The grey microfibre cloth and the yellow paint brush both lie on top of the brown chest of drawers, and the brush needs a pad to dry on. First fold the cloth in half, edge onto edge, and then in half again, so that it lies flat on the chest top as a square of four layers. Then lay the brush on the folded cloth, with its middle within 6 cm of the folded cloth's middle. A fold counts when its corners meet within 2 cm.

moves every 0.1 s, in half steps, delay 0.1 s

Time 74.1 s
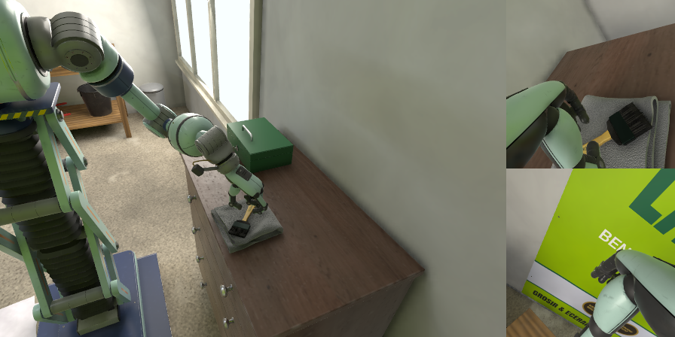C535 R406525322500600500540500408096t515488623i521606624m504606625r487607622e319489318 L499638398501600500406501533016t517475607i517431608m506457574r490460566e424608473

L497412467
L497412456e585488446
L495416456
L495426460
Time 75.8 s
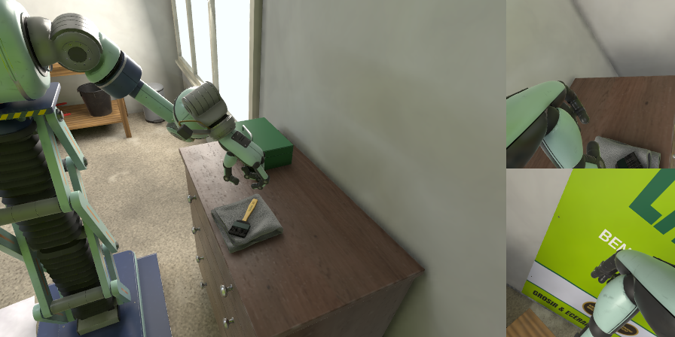C535 R406525322500600500540500408096t515488623i521606624m504606625r487607622e319489318 L498607384500600500406500533016t517475607i517431608m506457574r490460566e447604459

done
